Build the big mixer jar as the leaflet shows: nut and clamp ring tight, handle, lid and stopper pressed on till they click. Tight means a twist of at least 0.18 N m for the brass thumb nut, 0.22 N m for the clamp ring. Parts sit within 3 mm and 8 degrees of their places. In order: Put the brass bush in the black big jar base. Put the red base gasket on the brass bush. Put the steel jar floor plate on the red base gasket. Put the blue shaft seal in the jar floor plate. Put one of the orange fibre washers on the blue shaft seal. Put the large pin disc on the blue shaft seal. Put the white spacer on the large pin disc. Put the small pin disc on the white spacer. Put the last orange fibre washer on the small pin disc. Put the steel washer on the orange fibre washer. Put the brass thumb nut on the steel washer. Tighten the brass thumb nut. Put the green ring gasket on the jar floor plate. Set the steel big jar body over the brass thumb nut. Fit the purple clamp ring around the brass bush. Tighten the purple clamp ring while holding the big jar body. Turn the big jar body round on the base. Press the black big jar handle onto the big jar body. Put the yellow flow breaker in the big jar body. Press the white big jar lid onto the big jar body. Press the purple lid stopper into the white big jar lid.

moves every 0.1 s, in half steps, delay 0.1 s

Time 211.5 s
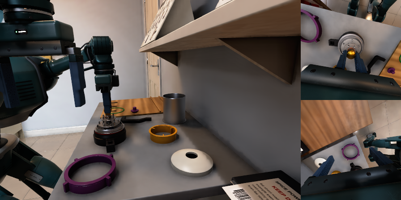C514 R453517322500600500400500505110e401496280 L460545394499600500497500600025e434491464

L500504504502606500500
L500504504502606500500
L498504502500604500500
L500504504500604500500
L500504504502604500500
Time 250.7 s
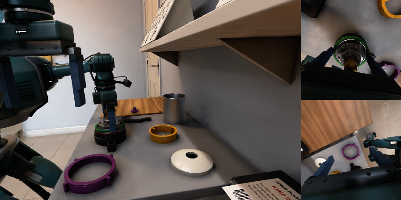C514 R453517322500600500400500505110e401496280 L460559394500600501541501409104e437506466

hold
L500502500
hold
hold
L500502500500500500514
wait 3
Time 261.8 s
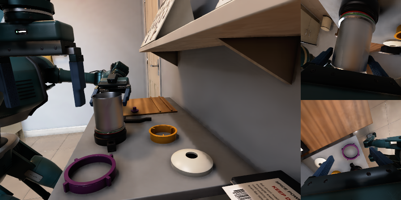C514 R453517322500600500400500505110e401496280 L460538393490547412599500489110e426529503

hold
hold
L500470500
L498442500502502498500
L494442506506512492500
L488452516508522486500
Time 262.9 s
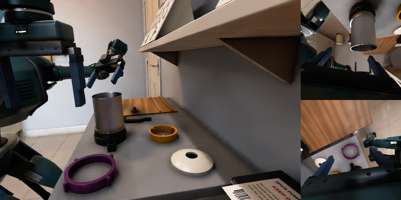C514 R454518322500600500400500505110e401496280 L450523410474564428587482453110e426517505

L436494604520544472500
L438496604522544472500e464476544
L438496606522546472500e458478548
L438496606522548472500e456482546
L438496606522548470500e448472546
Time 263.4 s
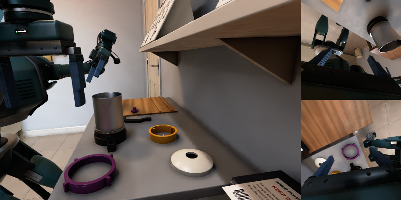C514 R453517322500600500400500505110e401496280 L433521439470583454552474419110e416512518

L440496606522550470500e430452552
L442492606522550470500e416448554
L442492606522548470500e404454550
L444492604522544472500e402472544
L448492594520540474500e404488538
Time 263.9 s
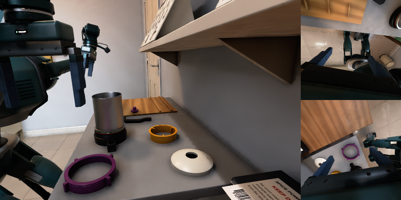C514 R453518322500600500400500505110e401496280 L417519468483597484503484401110e395501533

L456494582518536476500e396482530
L464496568514530482500e398480520
L472496556512524486500e412488512
L484498534508516492500e446494506
hold
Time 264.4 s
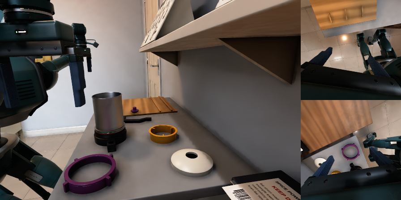C514 R453517322500600500400500505110e401496280 L406517487499600499473499404110e368497540

L500500500500500500500
hold
hold
B500498500
B500492500
B499486500
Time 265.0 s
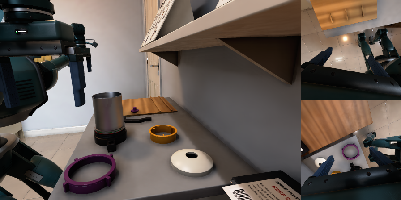C514 R453517322500600500400500505110e401496279 L406517487499600500472499404110e365497540

L500498498 B499480500
B499475500
B499471500
B499468500
B499466501
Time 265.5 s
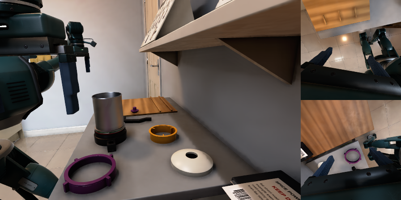C514 R455517310500600500400500505110e402496268 L407517476499600500472499404110e367497528

B499466501
B499467500
B499469500
B499473500
B499477500
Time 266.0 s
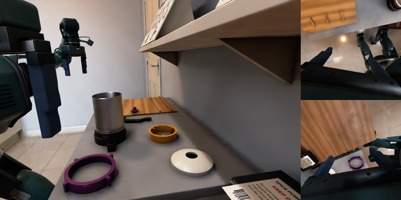C514 R457517291500600500400500505110e405496249 L410517457499600500472499404110e369497510

B499482500
B499488500
B500494500
hold
hold
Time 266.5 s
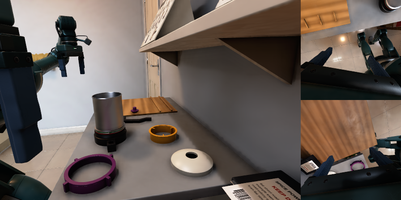C514 R458518283500600500400500505110e406496241 L411517448499600500472500404110e370497501

hold
hold
hold
R506510512504470504460 L516514514
R512520522508442508460 L532528530
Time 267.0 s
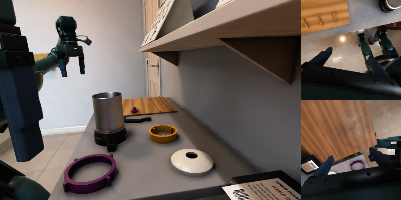C514 R459518283500600501400500502109e406496241 L411517449499600500472500404110e370497501

R514524526510434508460 L544538542
R512524526512432508460 L550542546
R512524526514432506460 L548540544
R514524524516432504460 L544536540
R514524524518434504460 L536530532502500498500
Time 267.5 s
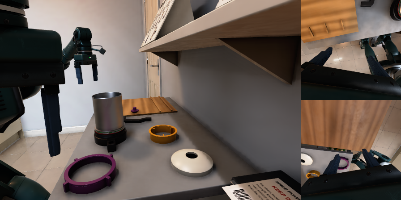C514 R462524290490599508420496441064e411495243 L423528460498600499472499404110e369502502

R514524526518434502467 L528522526
R512522526518434502500 L516512514
R512522526520434500500
R512524524522434500500
R512524524524434498500e518492512
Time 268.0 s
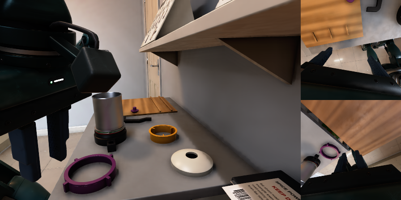C514 R466531297480597516472510405027e417494246 L428532465499600500472500404110e370504502

R514522526524436498500
R514522526526436496500
R514524524528436496500
R514522524528438494500
R516522526528438494500
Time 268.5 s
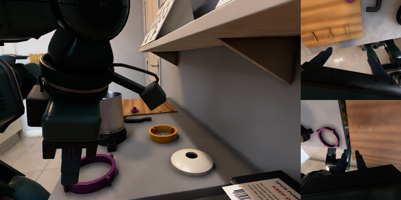C514 R470537304470593523532533411027e424494250 L428532465499600500472500404110e370504502

R516522526530438492500
R518524526532438492500e526506518
R518524526534440492500
R520524528534442490500
R520524528536442488500
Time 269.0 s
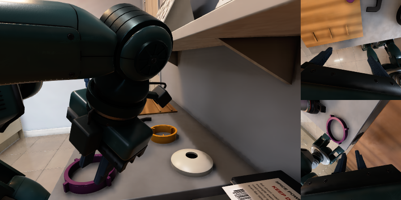C514 R474543311462588529573548451027e432497255 L428532465499600500472500404110e370504502

R522522528536442488500
R522522528538442488500
R520524528540444486500
R518524526540446486500e526520526
R514522524540446484500e526520526
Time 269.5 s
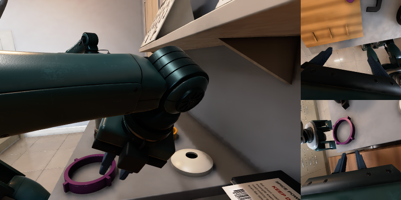C514 R480550319454581536589544515027e441503262 L428532465499600500472500404110e370504502

R512522524542446484500e522524524
R506520522544448484500 L500500500
R500520520542452484500
R492522518536460484500
R486522516528470488500
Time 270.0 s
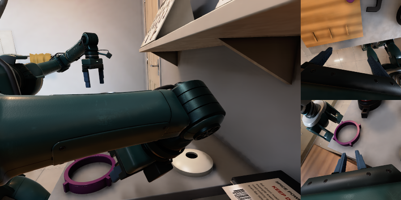C514 R482556326445573542569510572027e446510268 L428532465499600500472500404110e370504502

R490512510516482494500
hold
R500500500
hold
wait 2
R488514508
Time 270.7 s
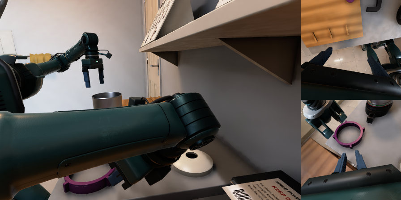C514 R481558328444571542560500580027e446513268 L428532465499600500472500404110e370504502

R478526518
R476530520
R478530518
R480526516
R484518512
